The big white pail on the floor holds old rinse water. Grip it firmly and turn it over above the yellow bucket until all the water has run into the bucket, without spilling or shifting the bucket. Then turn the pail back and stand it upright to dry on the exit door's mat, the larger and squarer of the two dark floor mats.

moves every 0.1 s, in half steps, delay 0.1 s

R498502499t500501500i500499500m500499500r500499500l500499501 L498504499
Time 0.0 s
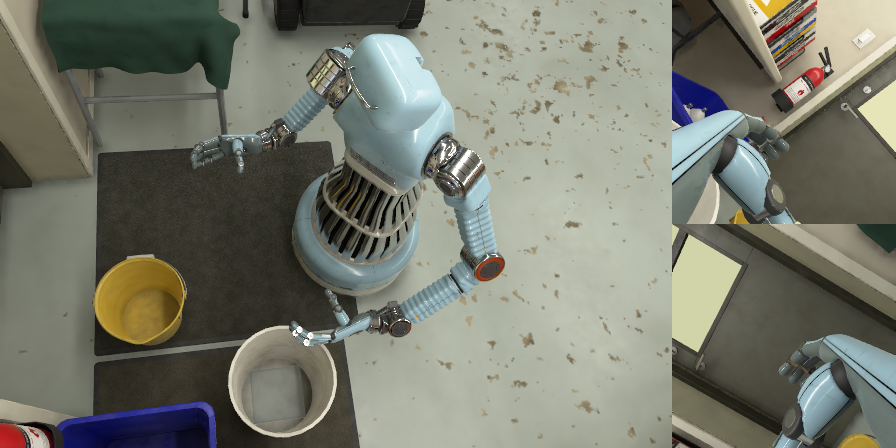C566 R464857442486482403401499515108t516523626i525655627m507655627r489656622l472656603e553825513 L534864340429493570569507572108t516477626i525345627m507345627r489344622l472344603e644837371

R502504490503498503500t500502500r500498500 L504506495502498501500
R509506476507494510500t500504501i500497501m500498500r500497500l500498501 L512508488505496502500
R519506458512490517500t500501500i500499500m500499500 L523510478508494506500
R527506440516486523500t500504501i500497501m500498500r500498500l500499501 L532512468512492508500
R531508433519482526500t500501500i500499500m500499500 L537514466516490509500
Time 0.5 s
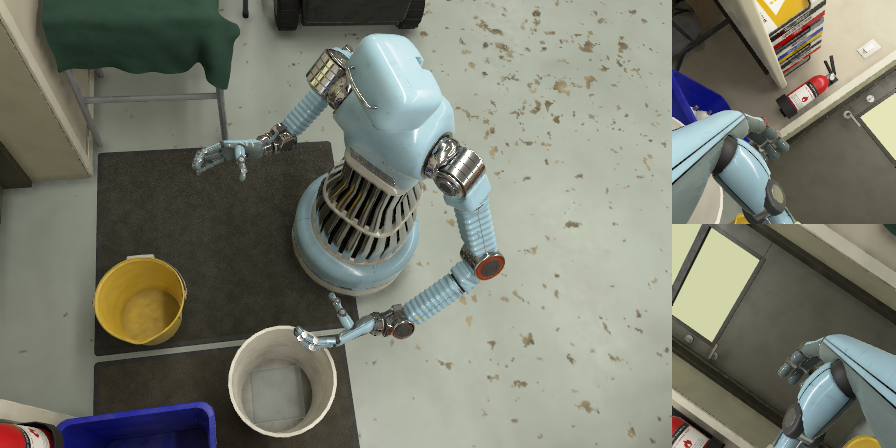C566 R468858435493488401401489509108t516526627i525653628m507654627r489653622l472653604e552827512 L538864337427488567567505574108t516477626i525345627m507345627r489344622l472344603e644837372

R530510435519482526500t500504501i500497501m500498501r500498500l500499501 L540512466516490509500
R527510436519482526500t500499500i500500499m500499500r500498500 L537512466516490509500
R526508433518482528500t500503501i500497501m500497501r500497500l500499501 L537514466515490511500
R526508433518482528500t500503499i500501500m500500499l500499501 L537514466513490510500
R528510434521482527500t500507500i500498501m500499500r500498500l500498501 L537514466514490508500
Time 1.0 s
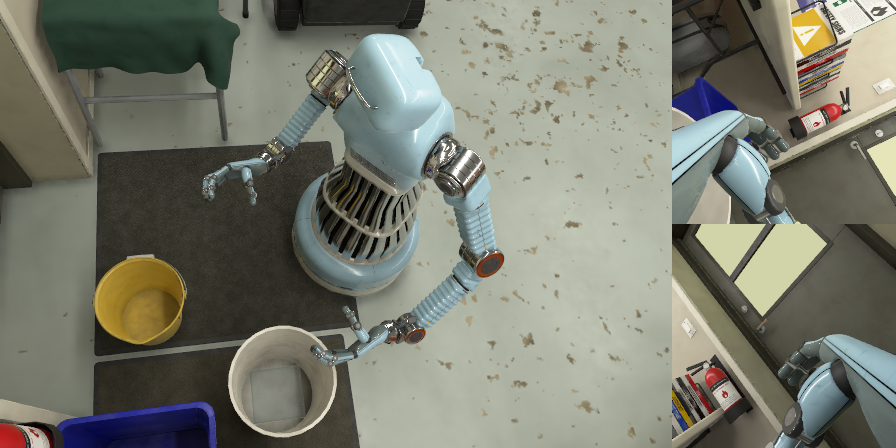C566 R477861416510506401408463488105t516529628i525650628m507651628r489650622l472653606e545832508 L549866327422472556559500581108t516477626i525345627m507345627r489344622l472344603e644838374

R527510436521482527500t500501500i500497499m500496499 L538514465516490509500
R528508434519482526500i500497499m500495500r500498500l500498500 L538514465516488509500
R528506434519482526500t500499501i500497499r500498500 L538512465516488509500
R530506435521484527500t500502501i500501500m500500501r500497500l500498499 L538512465516490509500
R528506434521484527500t500505501i500499501m500499501 L536514464513490510500
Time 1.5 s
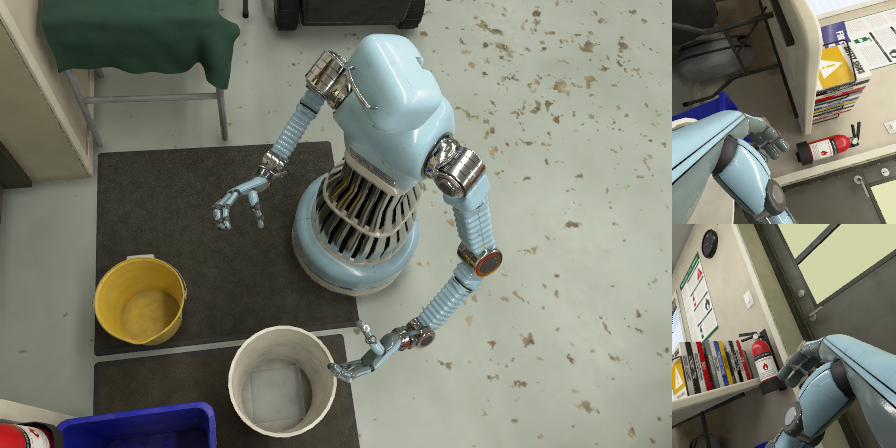C566 R486863398522529407424445465098t516531628i525646628m506646627r489647622l472649607e537837505 L561868317420458543550493586108t516477626i525345627m507345627r489344622l472344603e644839375

R527506431519482526500t500502500i500499500m500499500r500497500l500498499 L535514463513490510500
R528508429519482526500t500503501i500496501m500498500 L534514465516490509500
R529510427518482528500t500497500i500497499m500496499r500498500l500498500 L535512467516490509500
R530508430518482528500t500501499i500496500 L536512468516490509500
R533508434521484527500t500501500i500500499m500499500r500498500l500497500 L535512467516490509500
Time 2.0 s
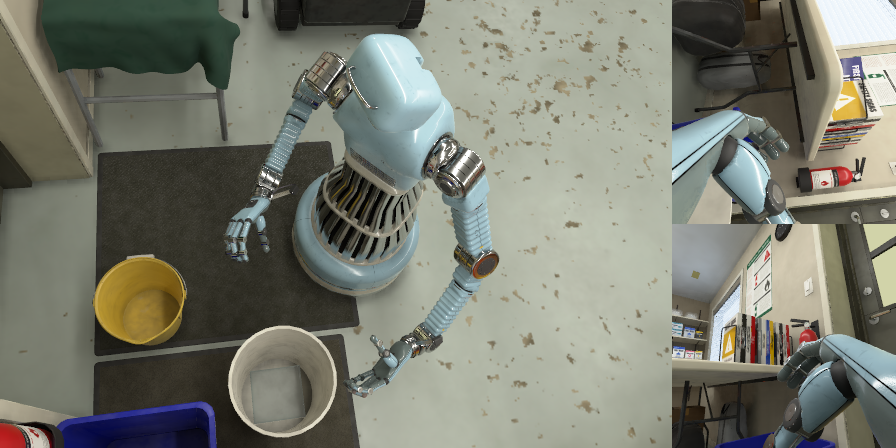C566 R494866378526551418448435444094t516533629i525643628m506643627r489643622l472646606e526841499 L571870307422445529543485589108t516477626i525345627m507345627r489344622l472344603e641840373

R535506433521484527500t500507499i500497501m500499501l500498500 L534514465514488508500
R535508428519482526500t500503498i500497499m500497500r500497500l500498500 L536514464514488508500
R533510427519482526500i500497500 L538514465516490509500
R531508428521484527500t500500499i500497499m500496499r500497500l500498500 L537514466515490511500
R530506430519484526500t500502500i500498500m500499500 L536514466515488511500
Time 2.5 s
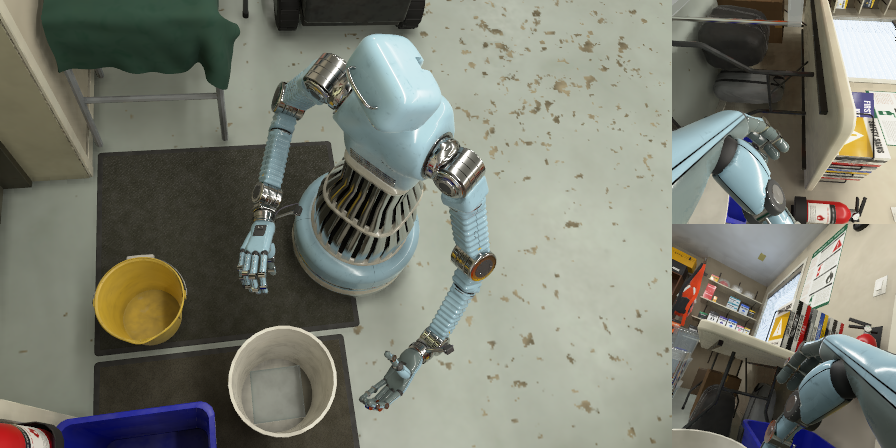C566 R504868360521572434477438425085t516538627i525639627m506640627r489640622l472643606e512843489 L582872297425435512536476590108t516477626i525345627m507345627r489344622l472344603e639840372

R529506432519482526500t500504501i500496501m500498501r500498500l500498500 L534514465516490509500
R531508433519482526500t499500500i500499500m500499500 L534514465514490508500
R535508433519482526500t500502500i500498500m500498500r500498500l500498500 L535512463514488508500
R532506440518486524500t500499500i500501500m501500500l500498500 L530510468514490508500
R523504454514490517500t500504500i500498500m500499500 L526510477510494507500
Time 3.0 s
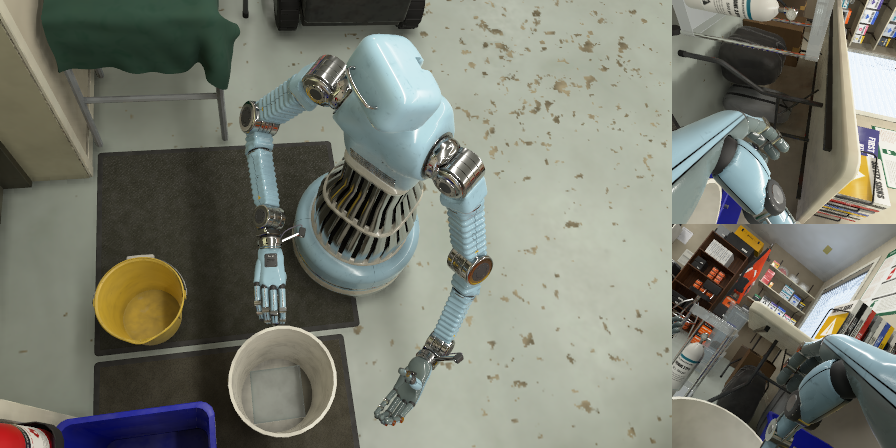C566 R513870341510586450505450414080t516540627i524636627m506637627r489637622l473640606e491841469 L592874286431428496529467590108t516477626i525345627m507345627r489344622l472344603e637840369

R515504472508492510500t500501500i501500500e466482464 L515508487505496502500
Rt500503500i500497500m500498500e483488490
Rt500501500i500500499
Ri500500499m500499500
Rt500499500i500501500
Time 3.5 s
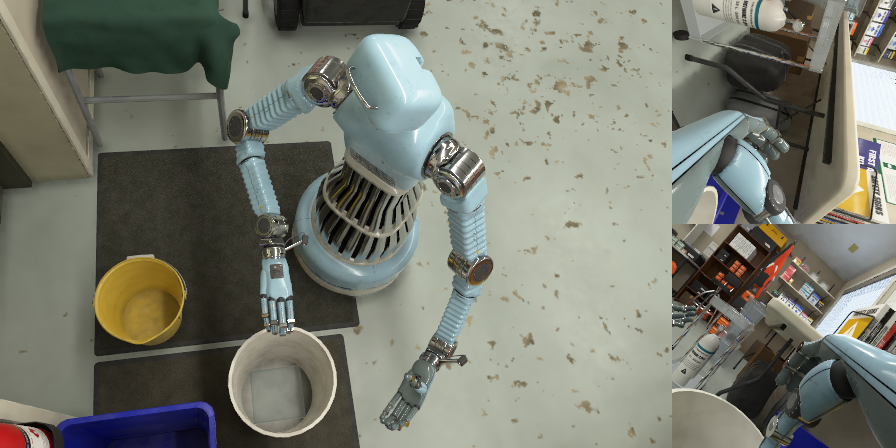C566 R515870337506589455512455412075t516543628i525635627m507636627r489637622l473639606e483837459 L595874284433427491527464589108t516477626i525345627m507345627r489344622l472344603e637840368

R499504497
hold
R497506497 L499508497
hold
L497508497
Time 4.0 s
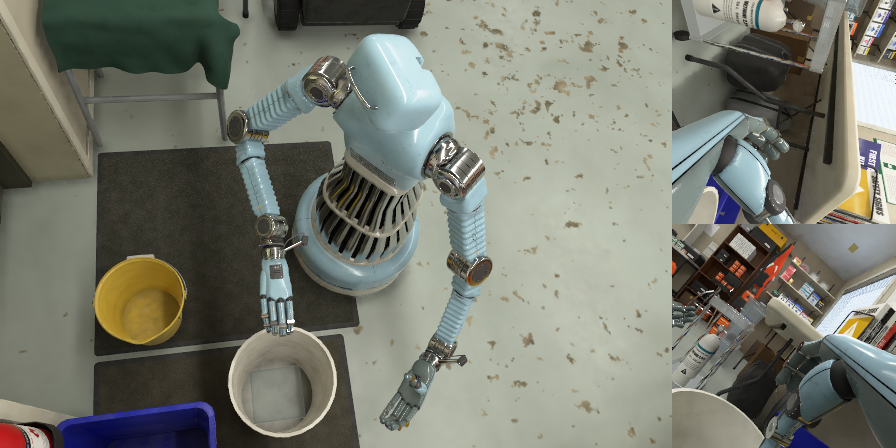C566 R515871337506589455512455412077t516542628i525635627m507636627r489637622l473639606e483837459 L595875284432427491527464589108t516477626i525345627m507345627r489344622l472344603e636840368

R498504499
hold
hold
R502512501e509514513 L498514499502500501500e512508512
R502528501501500498500e513532515 L498530499e514522513
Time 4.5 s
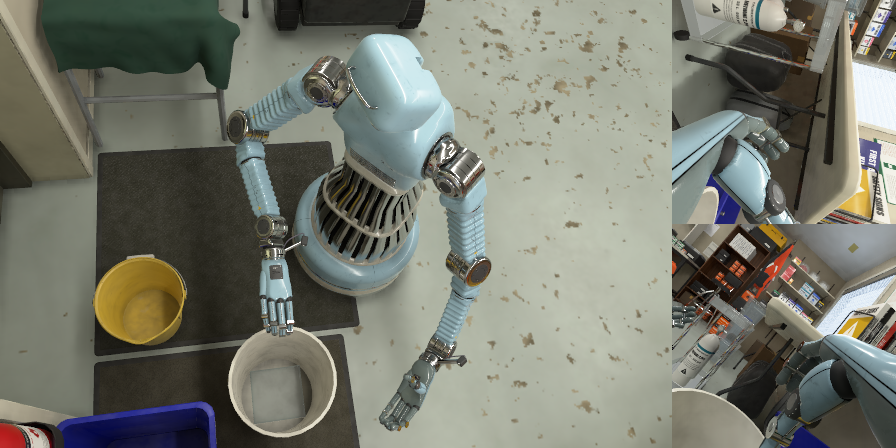C566 R515871336506589455512455412077t516542628i525635627m507636627r489637622l473639606e483837459 L595875284433427491527464589108t516477626i525345627m507345627r489344622l472344603e635840368

R500542500e513548515 L501544498e518534508
R499552497e513556515 L501554498501500498500e514540504
R498556499e518556515 L501558498e504542500
R500554500e516554514 L501554498e504540500
R498546499e509550513 L498548499e515538505
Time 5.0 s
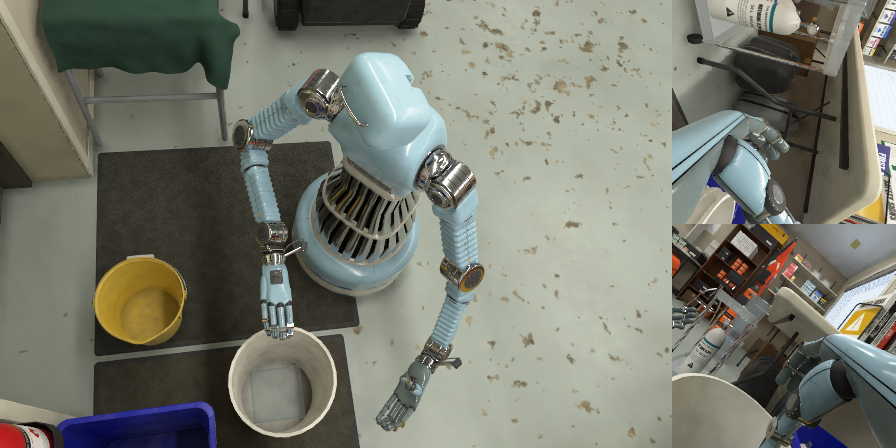C566 R516884337507589456511455411077t516542628i525635627m507636627r489637622l473639606e486849460 L595888284432427490527463589108t516477626i525345627m507345627r489344622l472344603e634850367

R498540499e506548511 L498542499e523536508
R498542499e508548512 L499542497e521534507
R498542499e508548510 L499542497e518534504
R500542500e508548510 L499542497e518534504
R498540499e510548511 L501542498e517534506
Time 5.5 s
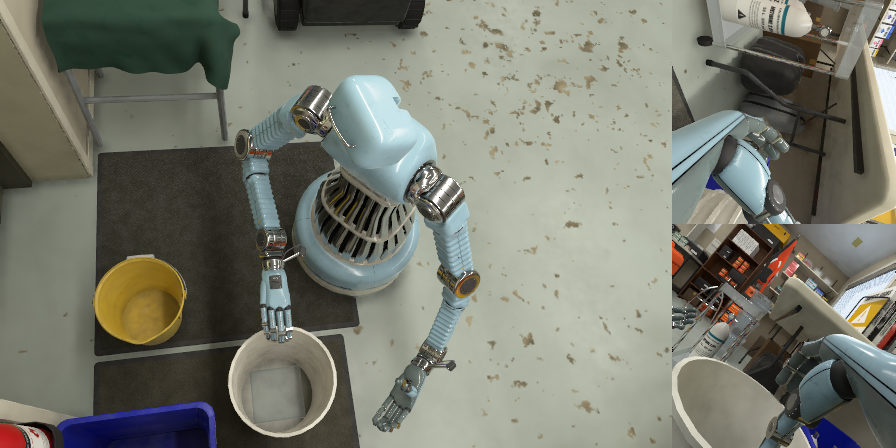C566 R516895337506589456512455411077t516542628i525635627m507636627r489637622l473639606e487863461 L595899284432427491527463589108t516477626i525345627m507345627r489344622l472344603e636861366

R496532498e510546511 L499534497e523530506
R499518497e507538510 L497518497499500502500e531520510
R499506497499500502500e507520510 Le523506508
R498502499
L499502502498500499500
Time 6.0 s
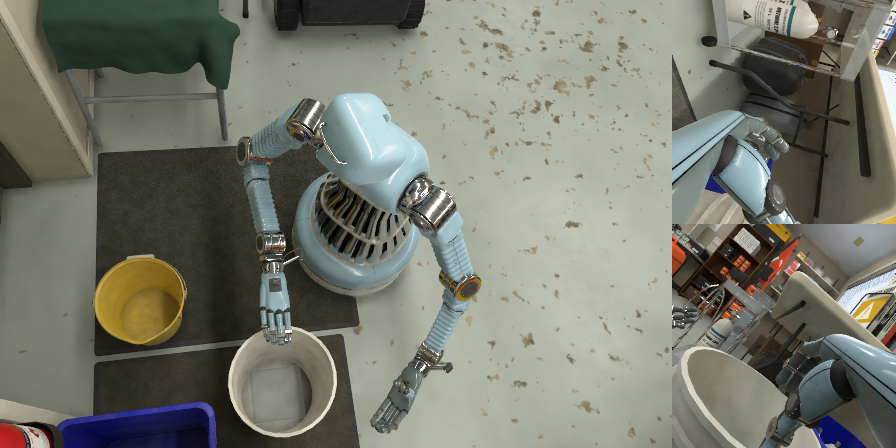C566 R516899336506589455512455412077t516542628i525635627m507636627r489637622l473639606e488873461 L595904283433426491528464589108t516477626i525345627m507345627r489344622l472344603e639868366

hold
hold
Lt502499501i500498499
R498504499 Lt525484502i501488494m500492499r500497499
Lt555451490i502472485m499470493r498484495l498497497
Lt560423465i503464475m499455483r496470487l493492492
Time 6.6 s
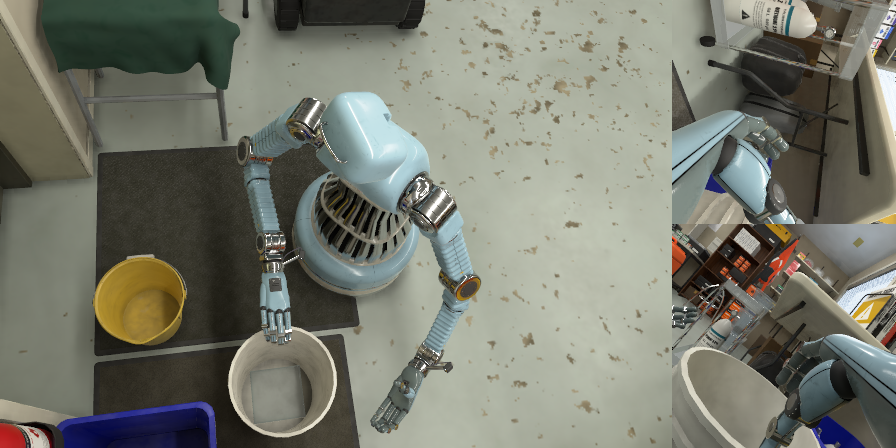C566 R516900337506589455512455412077t516542628i525635627m507636627r489637622l473639606e488873461 L594904284433426491528464589108t523474628i525341626m507343627r489344622l472344603e639868366

Lt528411441i502471474m498452470r493461475l487485482
Lt488427443i501485483m499472477r494468473l486484479
Lt474458466i501490486m499487485r496482480l490488483
Lt479483488i501495493m500497496
Lt493497499i499511510m500506506r500501501l498497495
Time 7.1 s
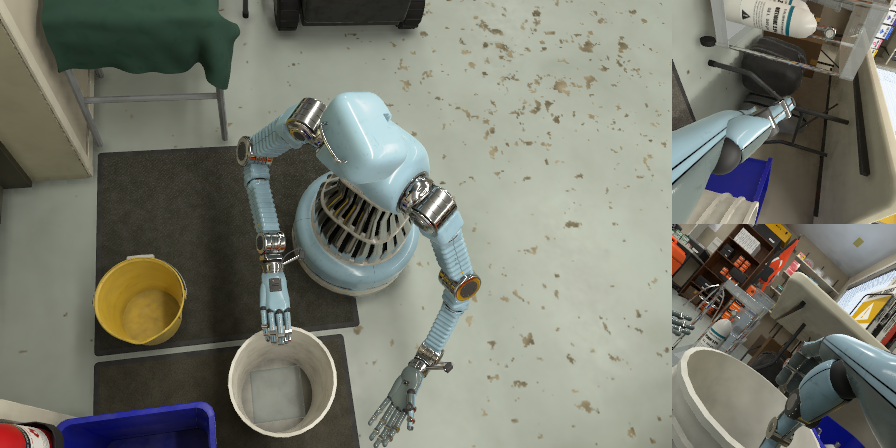C566 R516900336506589455512455412077t516542628i525635627m507636627r489637622l473639606e488873461 L594904284433426491528464589054t567364563i528301594m505286598r481296592l458330586e639868366

Lt501501501i497543527m500533525r502519519l501505505
Lt505504504i496567522m500561526r504549530l505527519
Lt506504504i498556504m500570513r504566522l508551517
Lt505504504i499534496m500544501r503559504l508557504
Lt503503503m500520499r502534496
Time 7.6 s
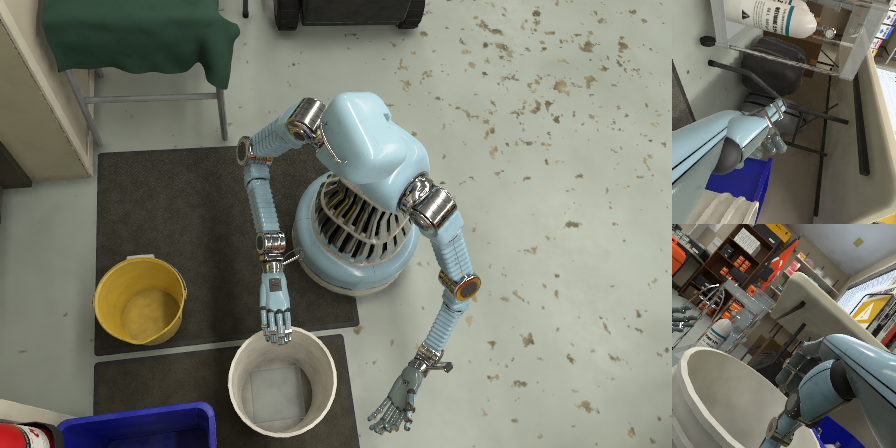C566 R516900336506589455512455412077t516542628i525635627m507636627r489637622l473639606e488873461 L594904284433426491528464589000t563364565i525364616m505347624r485344619l462358605e639868366

Lm500509498r501514497l501514495
Li500502500r500505499l501504498
hold
Le515488491
Le518480480
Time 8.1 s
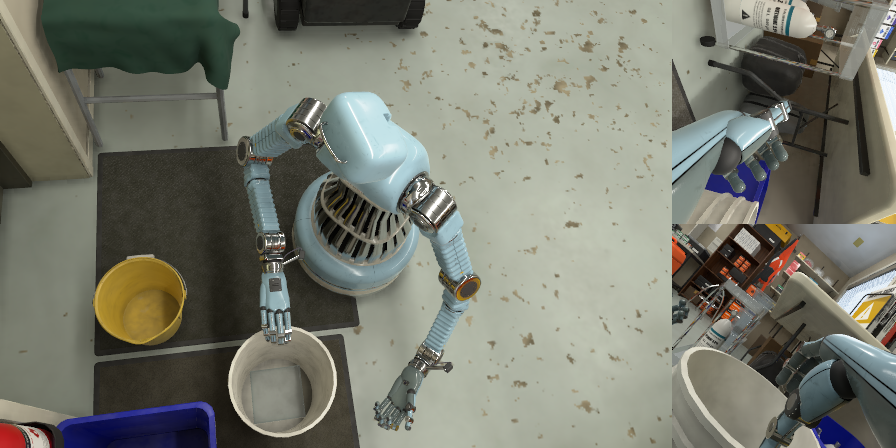C566 R516900336506589455512455412077t516542628i525635627m507636627r489637622l473639606e488873461 L594904284433426491528464589000t566366567i525377613m505370620r486379615l467394598e639868366

L499504497e517480477
Le514480478
Le514480478
Le511480476
Le509480476
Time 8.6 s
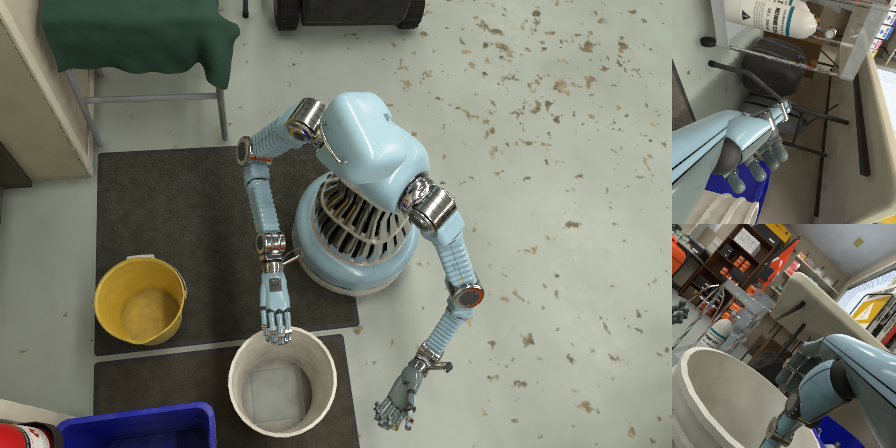C566 R516900337506589455512455412077t516542628i525635627m507636627r489637622l473639606e488873461 L594904284433427491527464589000t566366567i525377613m505371620r486379615l467394598e641864359

hold
hold
hold
R499516502
R503532503
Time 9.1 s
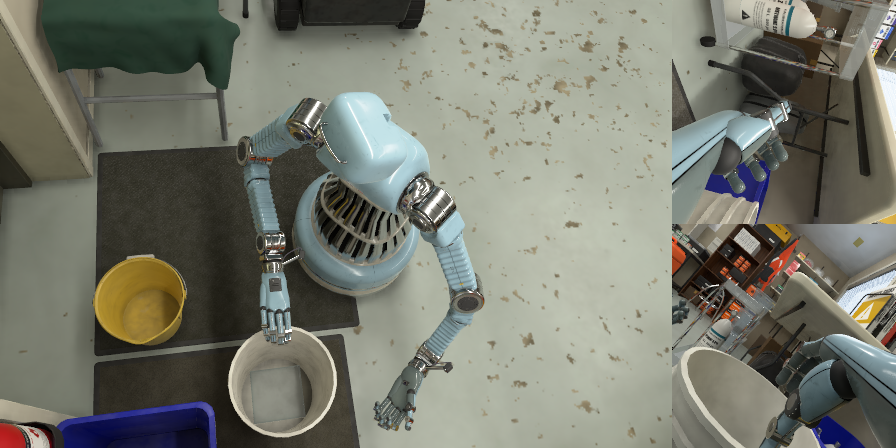C566 R516900337506589455512455412077t516542628i525635627m507636627r489637622l473639606e488873461 L594904284433427491527464589000t566367567i525377613m505371620r486379615l467394598e641862355

R504548506499500497500
R505560509
R506568507
R503568503
R500562500
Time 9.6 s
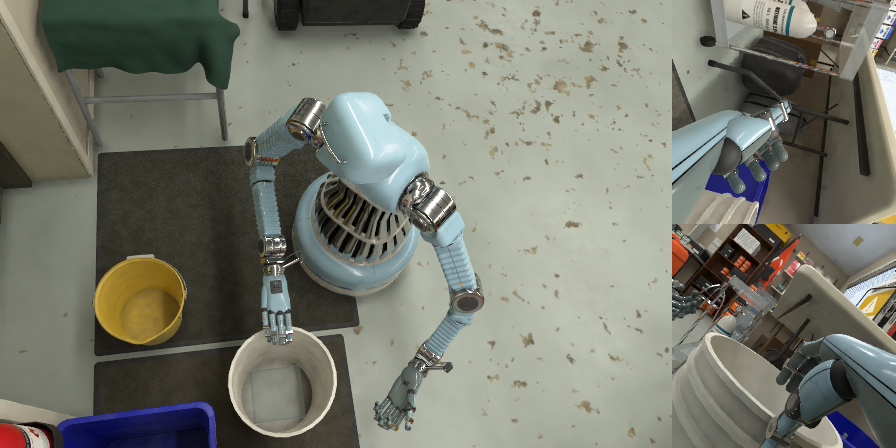C566 R517912338507589455511454412077t516542628i525635627m507636627r489637622l473639606e494875462 L594904284433426491527464589000t566367567i525377613m505371620r486379615l467394598e641862355

R500552500t500506500i500495500m500494500r500494500l500494500
R502540501t500511500m500490500r500489500l500490500 L500504500
R501528503t500505500i500495500m500495500r500495500l500496500
R499516502t500505500i500495500m500495500r500495500l500496500
Ri500495500
